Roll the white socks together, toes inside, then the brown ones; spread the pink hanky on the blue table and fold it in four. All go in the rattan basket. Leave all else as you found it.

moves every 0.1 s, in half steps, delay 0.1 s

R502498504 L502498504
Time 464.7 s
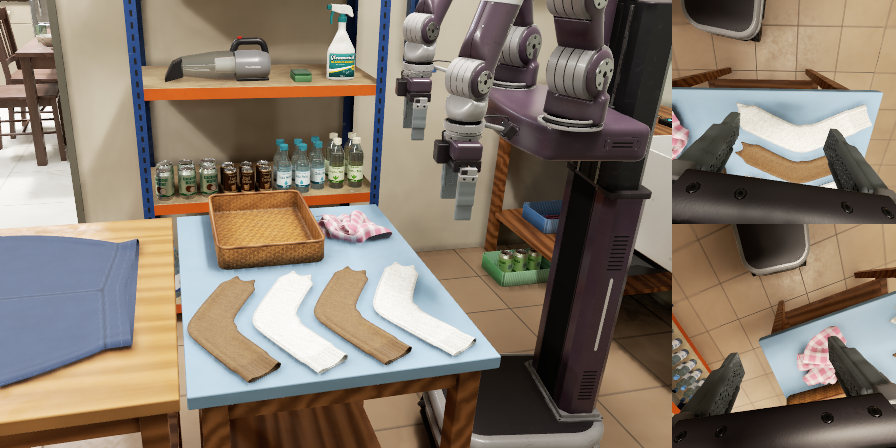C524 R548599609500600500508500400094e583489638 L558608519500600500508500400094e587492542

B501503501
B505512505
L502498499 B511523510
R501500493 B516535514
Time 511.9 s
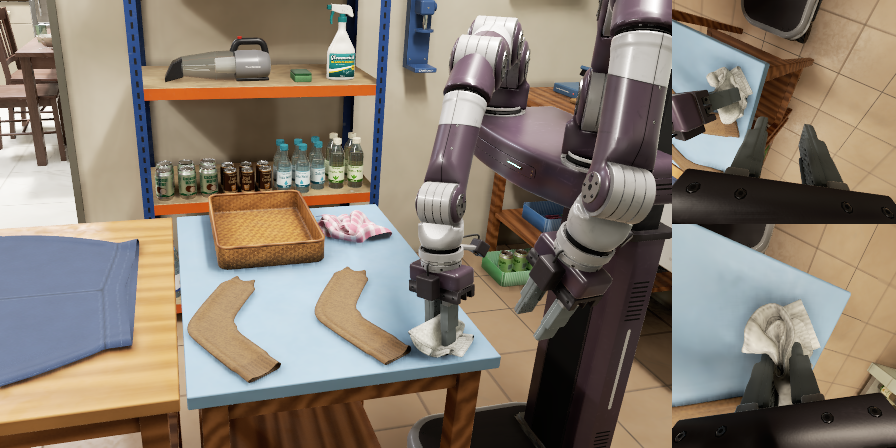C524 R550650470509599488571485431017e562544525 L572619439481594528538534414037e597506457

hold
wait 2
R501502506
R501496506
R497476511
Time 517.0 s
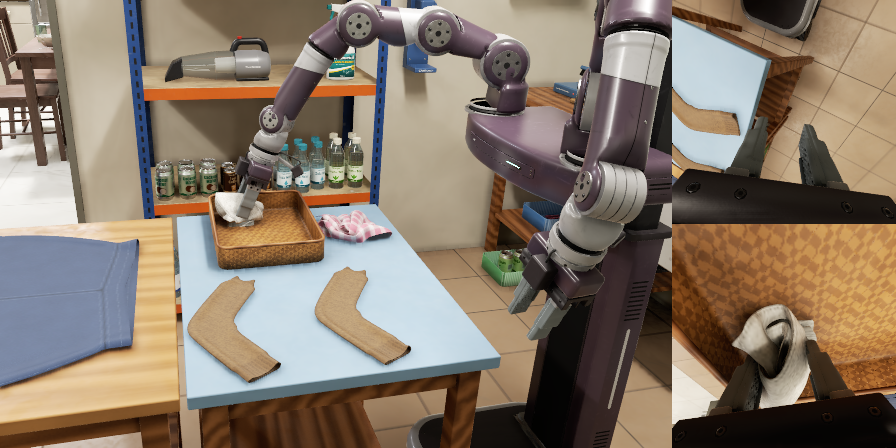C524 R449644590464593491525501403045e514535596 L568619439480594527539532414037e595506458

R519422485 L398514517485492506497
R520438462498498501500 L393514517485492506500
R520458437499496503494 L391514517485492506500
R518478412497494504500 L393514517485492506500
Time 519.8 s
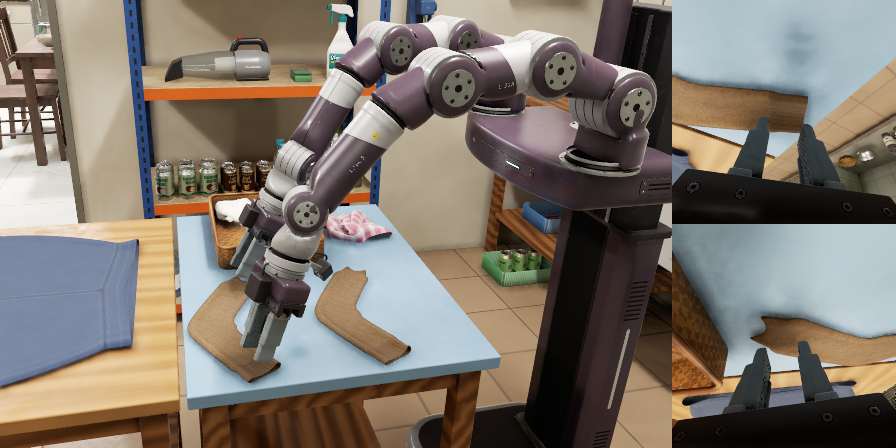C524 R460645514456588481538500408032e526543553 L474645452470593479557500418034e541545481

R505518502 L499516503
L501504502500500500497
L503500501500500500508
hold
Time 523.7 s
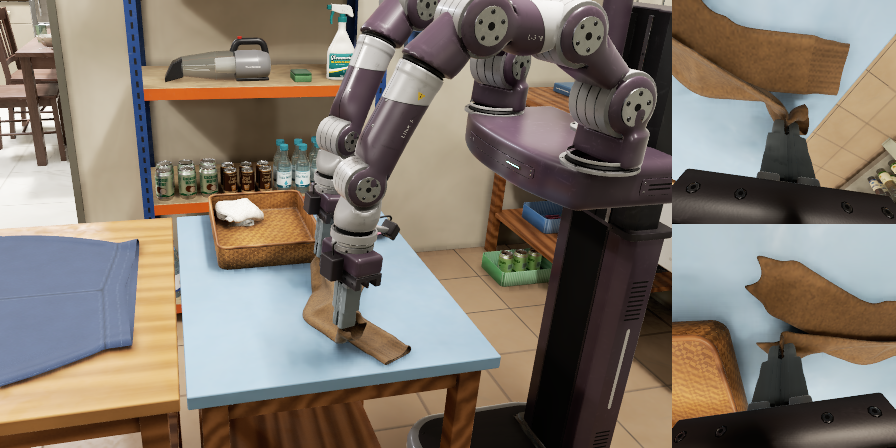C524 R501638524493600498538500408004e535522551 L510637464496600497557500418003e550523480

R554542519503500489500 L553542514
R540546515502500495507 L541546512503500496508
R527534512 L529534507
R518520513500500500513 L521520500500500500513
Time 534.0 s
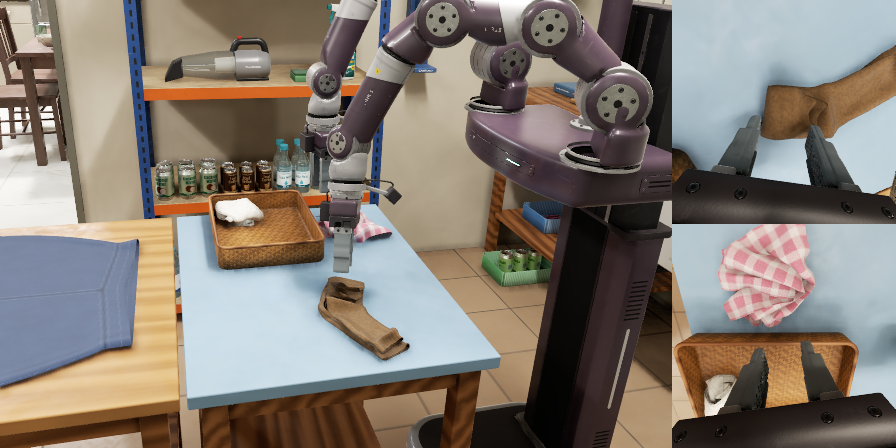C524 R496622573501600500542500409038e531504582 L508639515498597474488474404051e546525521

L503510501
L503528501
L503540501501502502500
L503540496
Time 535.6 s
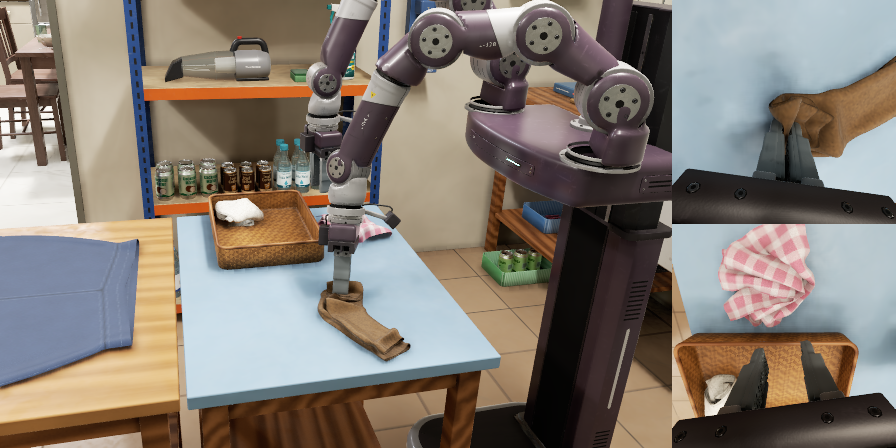C524 R496622573501600500542500409038e531504582 L508649510497597474488474404008e543533518

hold
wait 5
L502500499503500501500
L503494496509500500500
L503482494527500495500
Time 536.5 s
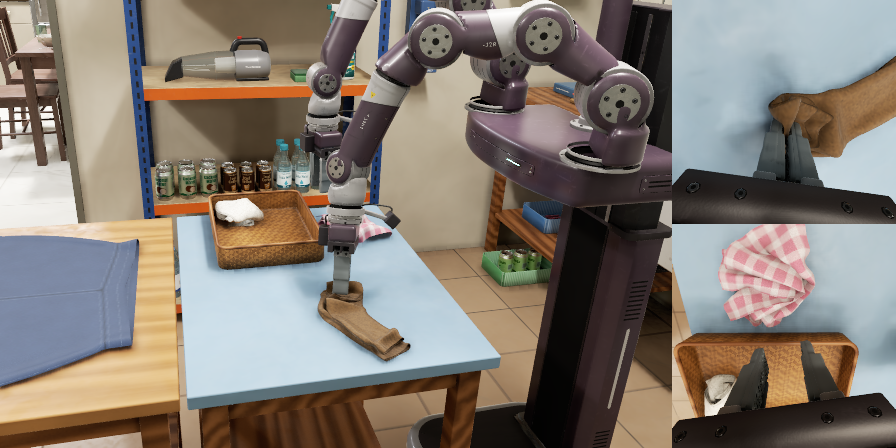C524 R496622573501600500542500409038e531504582 L508649510498597476487475404007e543533518

L505468488546498493500
L502466483555488497500
L501472477557478501500
L500476475558470502500
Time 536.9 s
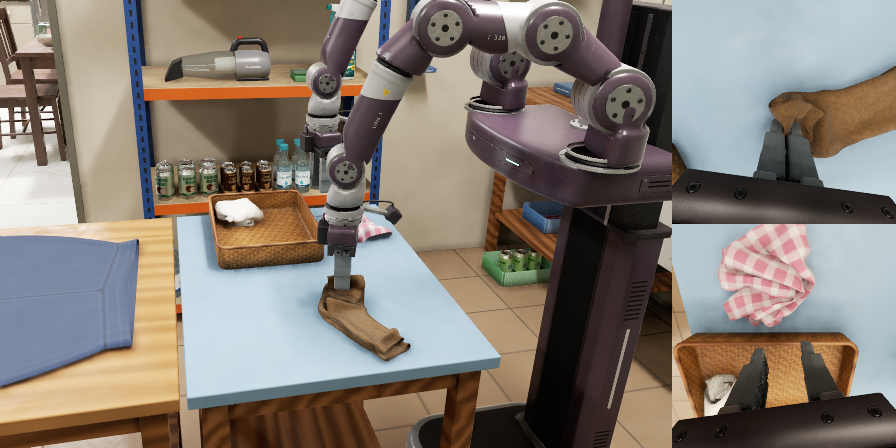C524 R496622573501600500542500409038e531504582 L508644507501600506493506400007e543527506

L498480476559466504500
L496488472558466507500
L499500469558466509500
L498508467551468511500
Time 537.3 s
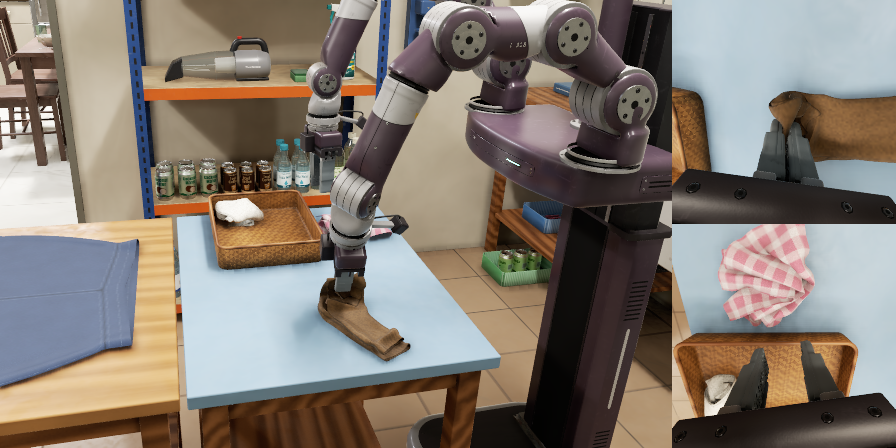C524 R496622573501600500542500409038e531504582 L508641502493590544514544412007e545529487

L499512469544472510512
L500506479527482508500
L504500491512492505512
L503492494
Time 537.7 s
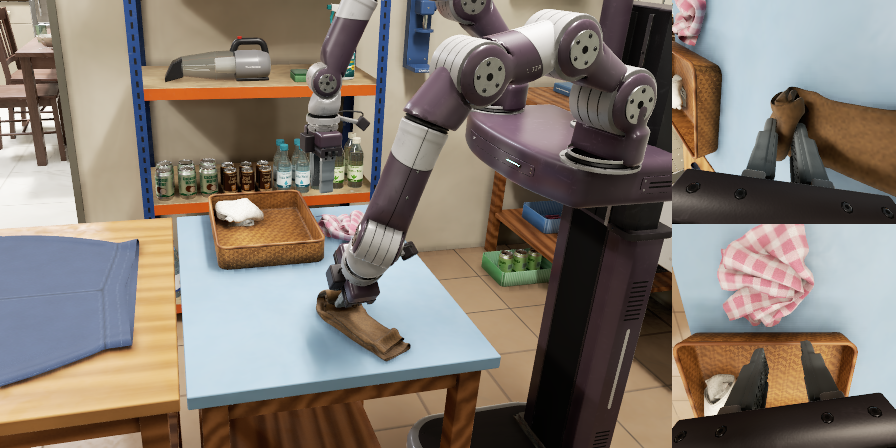C524 R496622572501600500542500409038e531504582 L507643496479575563524566429031e549539473

L505486488
L510474472498502501500
L513464461495504498500
L511464478477514495500
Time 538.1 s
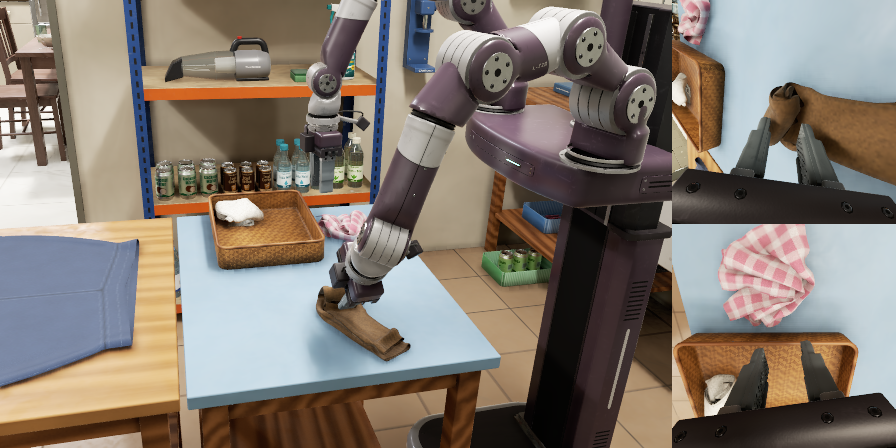C524 R496622573501600500542500409038e531504582 L508640492479575563523566429031e551537471

L507472508458526491500
L502478529445536487500
L499480535438536486511
L497492536431526487500
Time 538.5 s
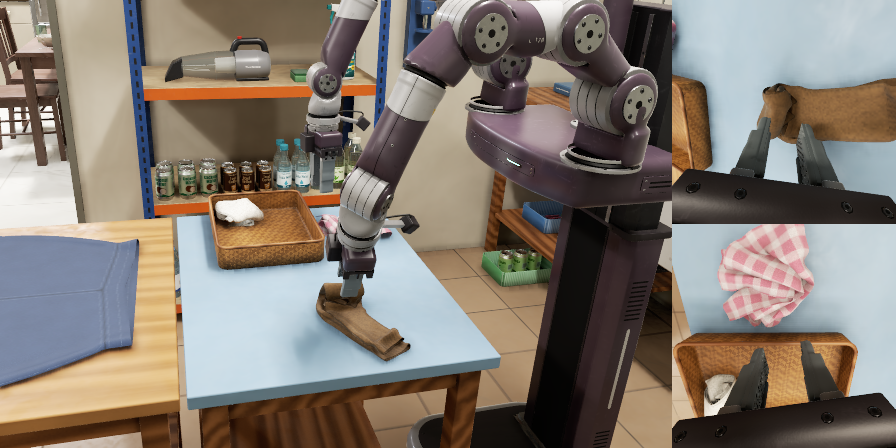C524 R496622573501600500542500409038e531504582 L510634493495591540512540409031e550525479

L496506534429516491512
L494514535426508495500
L491516534431504499500
L491512525451502502500
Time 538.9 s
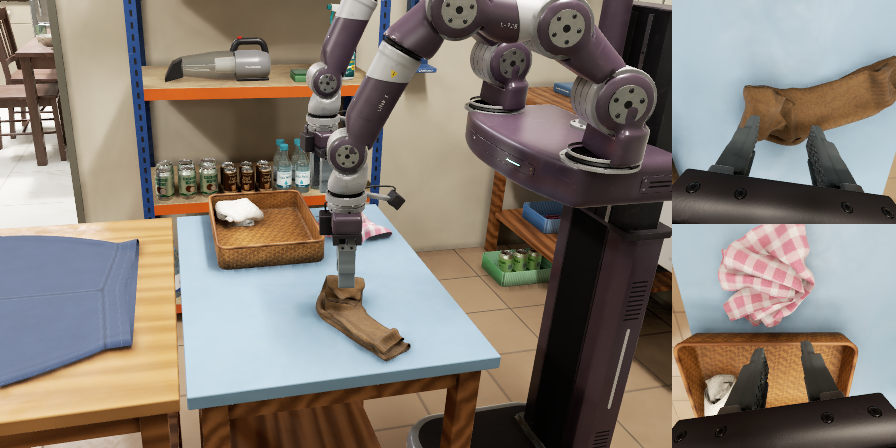C524 R496622573501600500542500409038e531504582 L509636500503600492503492400054e546520501

L493504513473502501500
L499502503488500500500
L502500499496500502503
hold
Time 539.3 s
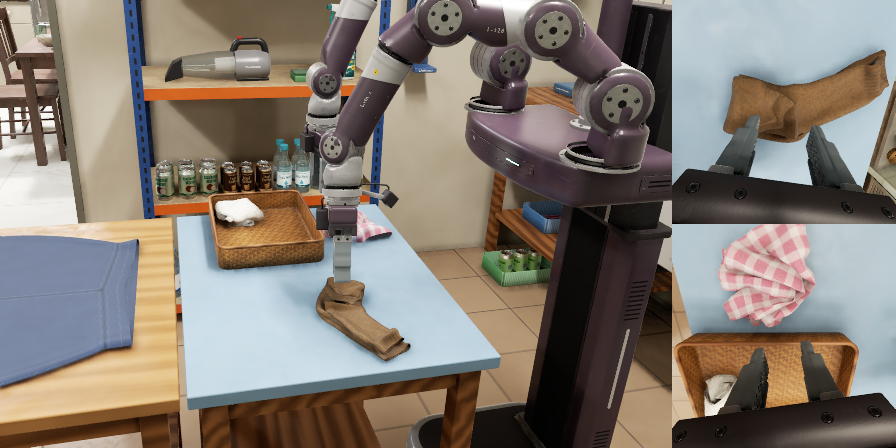C524 R496622573501600500542500409038e531504582 L508637502503597474503474403056e544524513

hold
hold
hold
L501498506500502500500
L502500517500504500495
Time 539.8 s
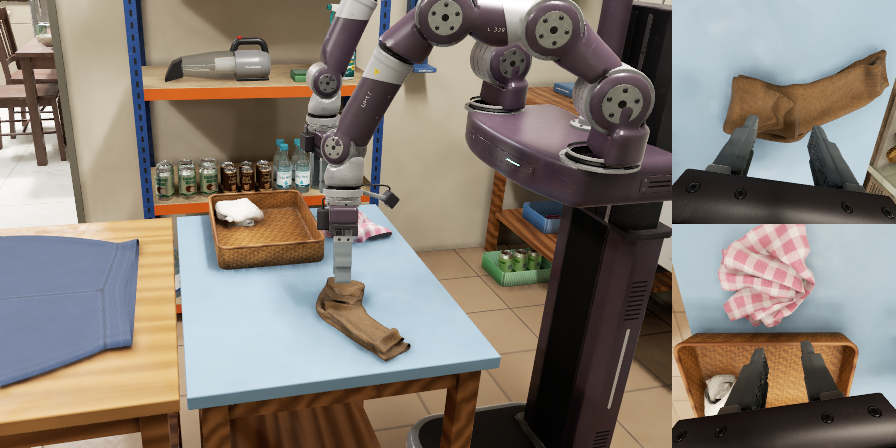C524 R496622573501600500542500409038e531504582 L508638502502597474502474403057e545524513

L504504545500510500500
L505512568500516500495
R503498501 L506526556500514500500
L504538528500508500500
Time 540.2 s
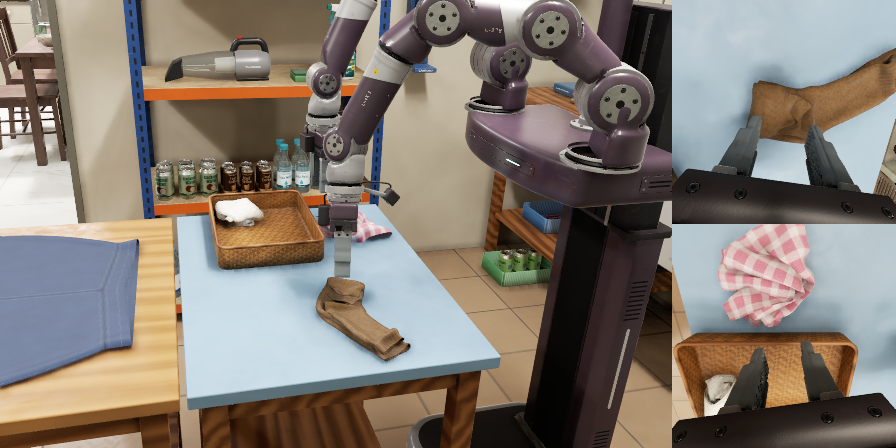C524 R496622573501600500542500409038e531504582 L508639511500597474496474404050e545525518

L501542502500504500500
L500538488500502500493
L502524487
L502510492501500502486
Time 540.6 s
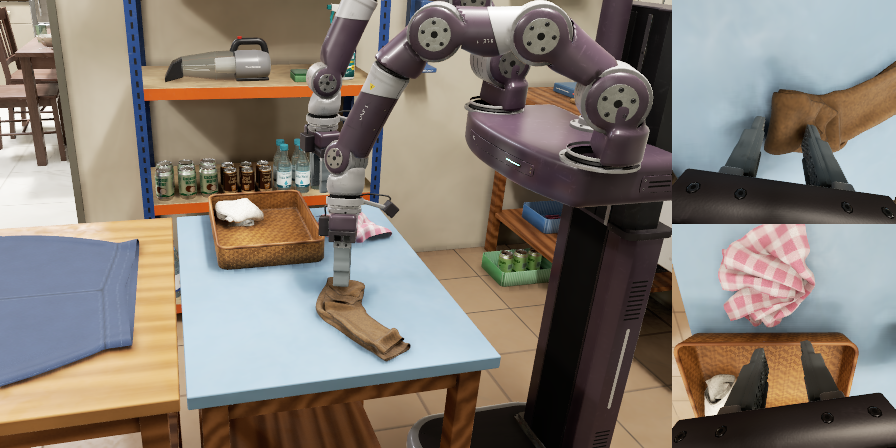C524 R496622573501600500542500409038e531504582 L508647513500596473492474404043e543532521

L502502492
L501500490500500500490
L500500488500500500490
L500502488500500500490
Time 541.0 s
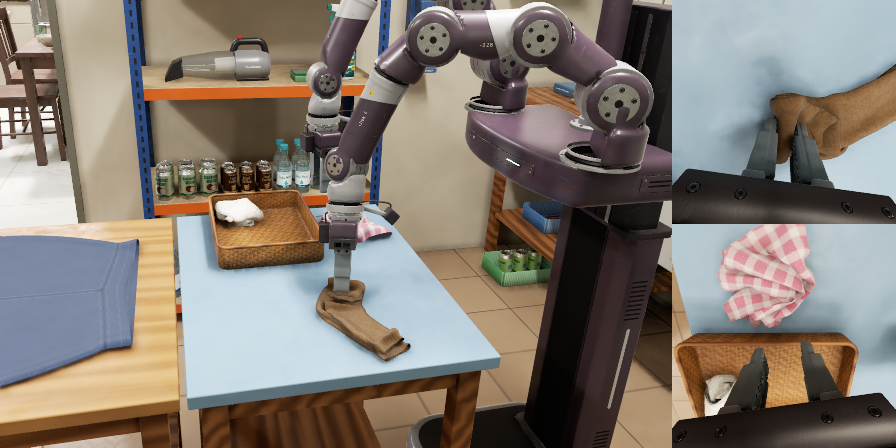C524 R496622573501600500542500409038e531504582 L508649511500596474492474404019e543533519

L502502487500500500490
L503502489500500500496
L502500492
hold
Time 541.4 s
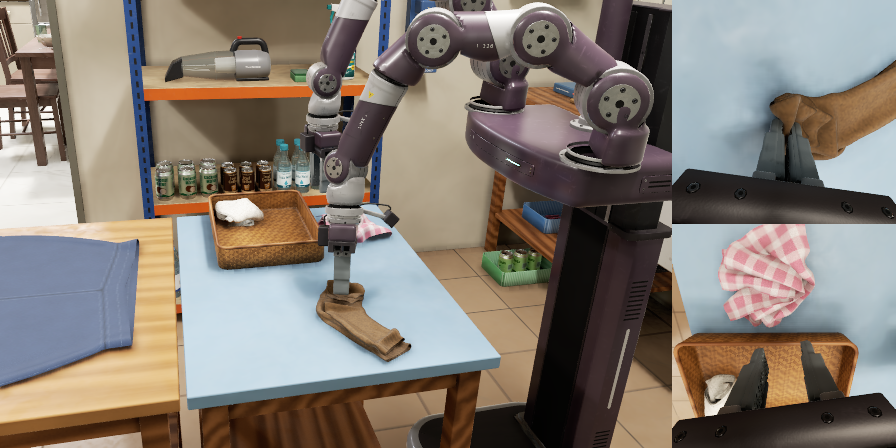C524 R496622573501600500542500409038e531504582 L508649509500596474492474404008e542533518

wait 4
L502502499
hold
hold
L503498496503500501500
L503492496509500500500
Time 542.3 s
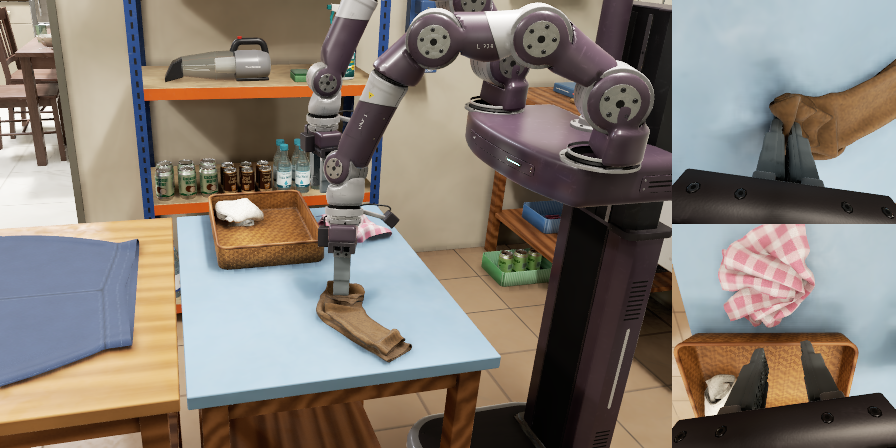C524 R496622573501600500542500409038e531504582 L508649509500596474492474404008e542534518

L504478491529498498500
L505462484546496497500
L505458472556488501500
L505466463558480502500
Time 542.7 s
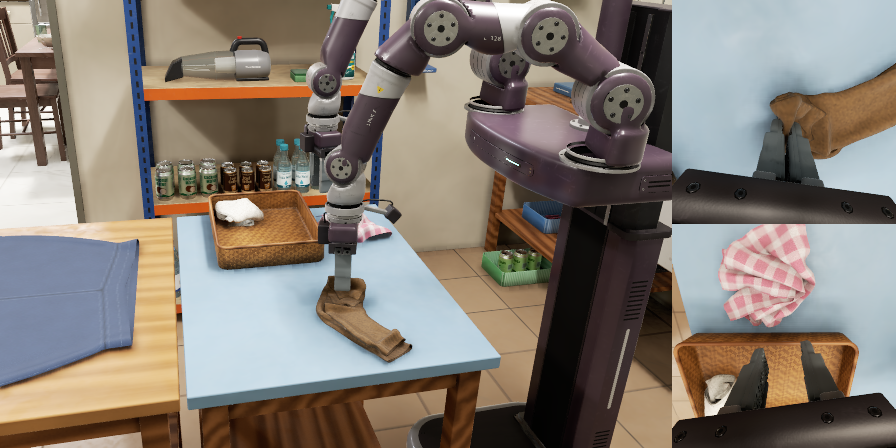C524 R496622573501600500542500409038e531504582 L508644506501600496494496400008e542528509

L502472458559474504500
L499476457560470506500
L500486454559470508500
L503498448556470510500
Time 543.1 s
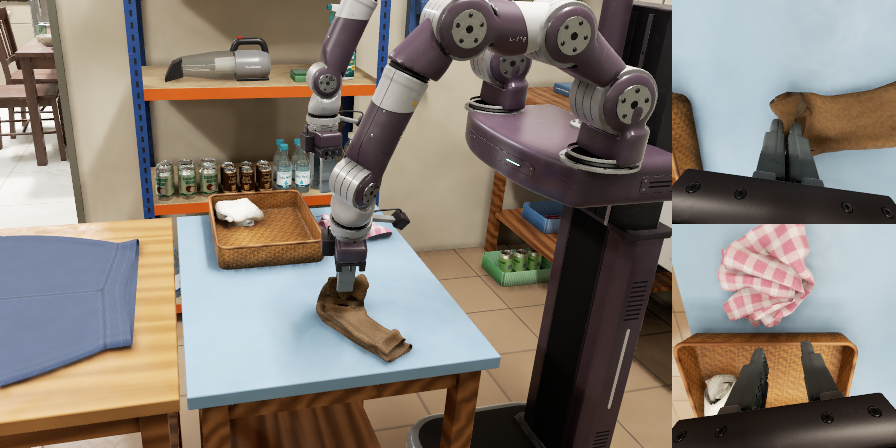C524 R496622573501600500542500409038e531504582 L509639498495593536512536408008e546525488

L502508446550472512500
L504512452542476511511
L503506469527484508500
L503500485512492505513
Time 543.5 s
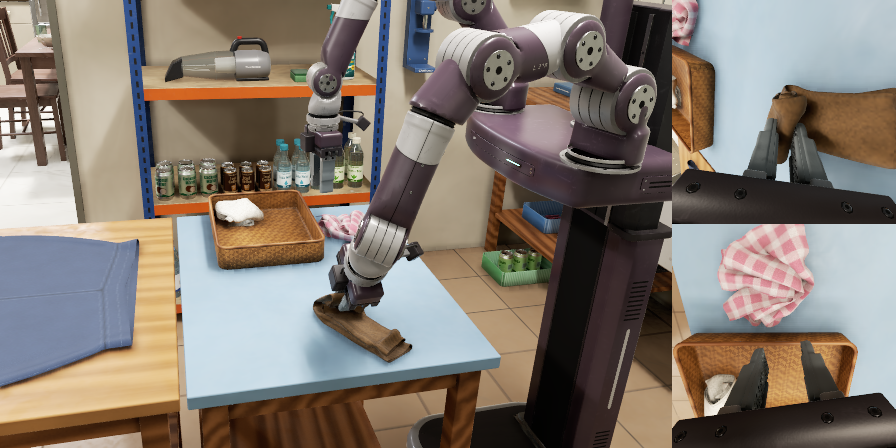C524 R496622572501600500542500409038e531504582 L509641488481576562524565428019e550536470

L503492494
L506488490
L511476474
L512466464495504498500
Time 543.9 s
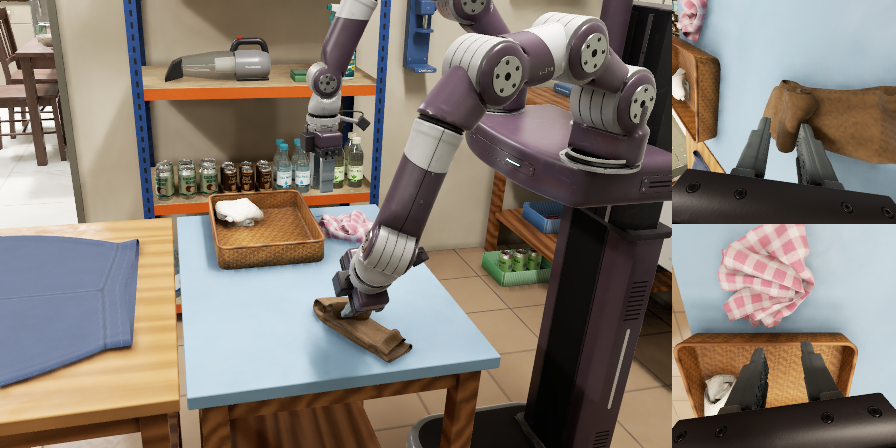C524 R496622573501600500542500409038e531504582 L509639485478574563524567430031e552537466

L509464484477514495500
L504474516458524489500
L499480544445530487500
L496484555438532486511
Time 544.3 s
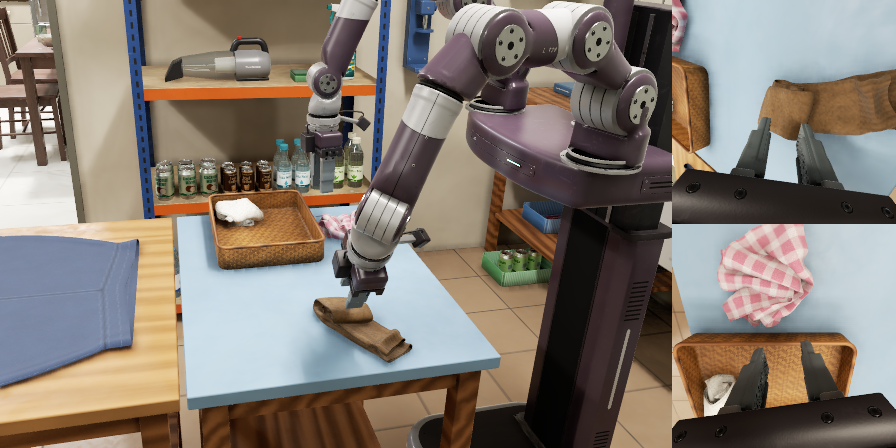C524 R496622572501600500542500409038e531504582 L511634483489586549518550416031e553528470

L495498553432522485500
L492512552427510488515
L490520553429500491500
L487520551434498495500
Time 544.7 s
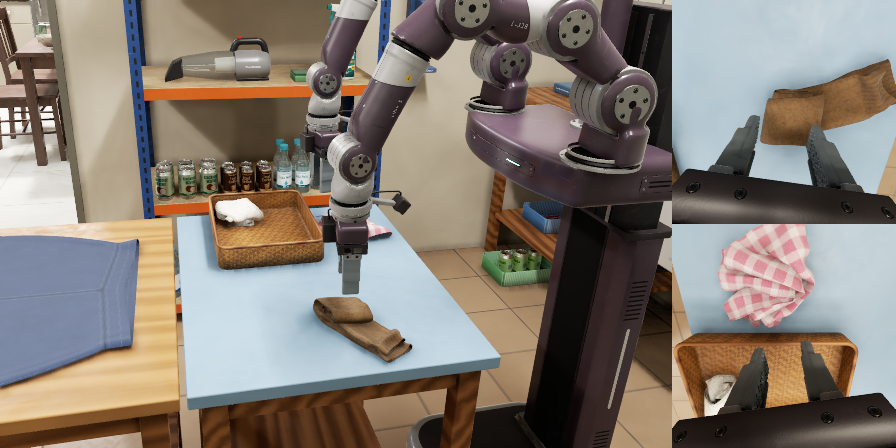C524 R496622573501600500542500409038e531504582 L510634494502600504509504401054e547519493

L490514535451498497500
L494506519473498501500
L499502507489500501500
L503502501496500500503
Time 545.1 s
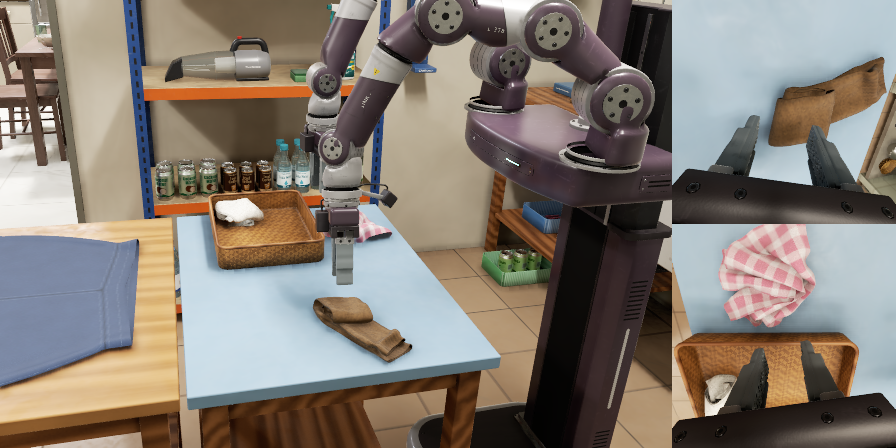C524 R496622573501600500542500409038e531504582 L508637500504597475511475404054e544523510

hold
hold
hold
hold
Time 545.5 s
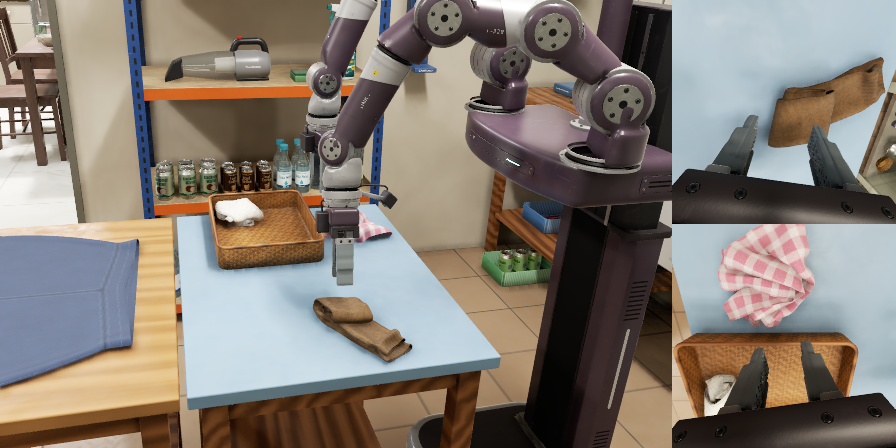C524 R496622573501600500542500409038e531504582 L508637500504597474511474404057e544524511

hold
L503502496
L501508493500500500505
L498524483
L495540475
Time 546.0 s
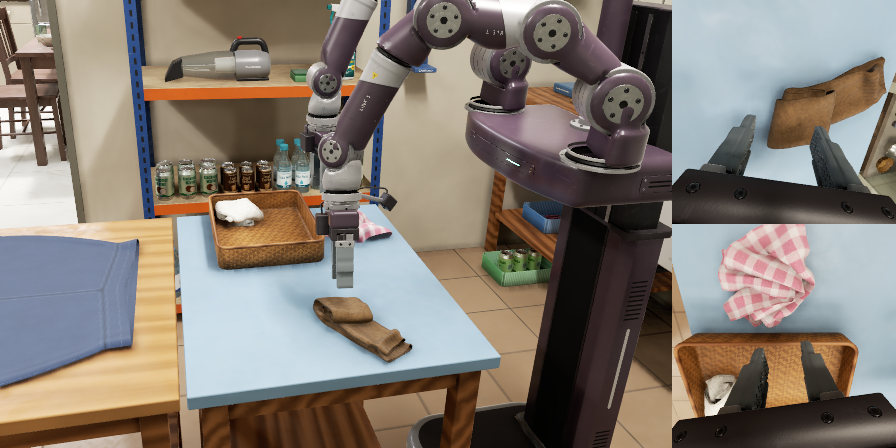C524 R496622573501600500542500409038e531504582 L508639499504597474511474404062e543525511

L499546473
L502538478501500502491
L503522485
L502508492501500502482
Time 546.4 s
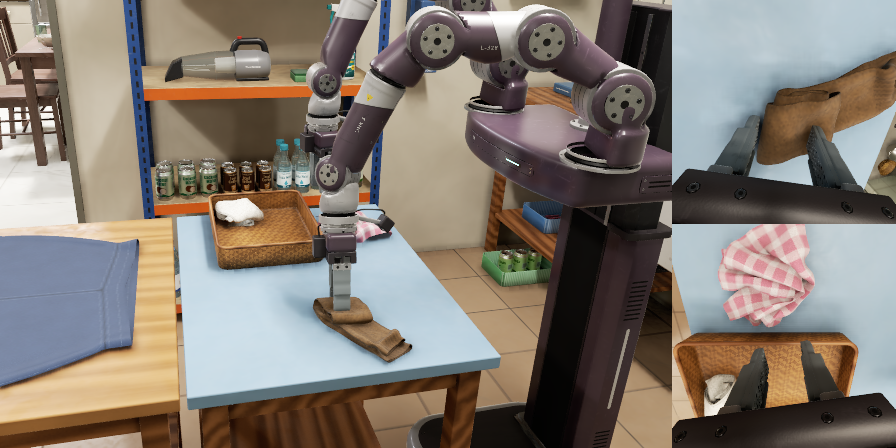C524 R496622573501600500542500409038e531504582 L507648494504597475511475404053e541532508

L503502494
L504502491500500500490
L503502489500502500490
L502502487500500500490
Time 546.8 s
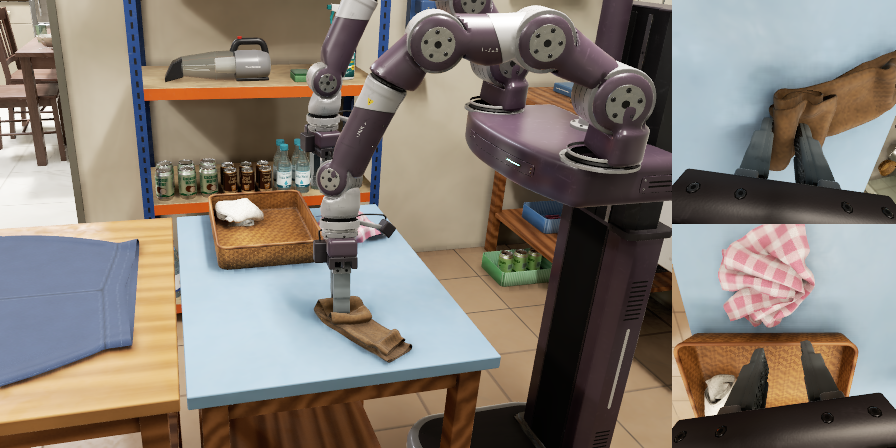C524 R496622573501600500542500409038e531504582 L507648493504597475511475404027e541533506

L503504489500500500490
L503504489500500500491
L503504494500500500491
L503502496500500500494
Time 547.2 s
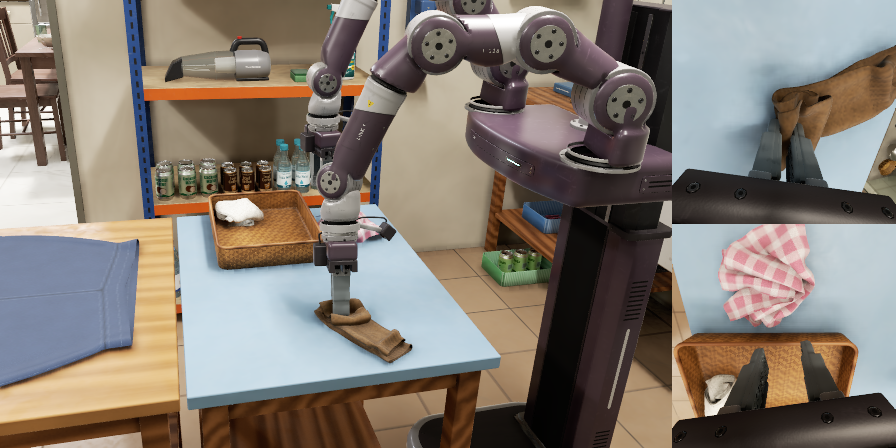C524 R496622573501600500542500409038e531504582 L507649490504597475510475404012e541533505

L504502498
L504502498500500500494
L504504498500500500494
L504504498500500500495
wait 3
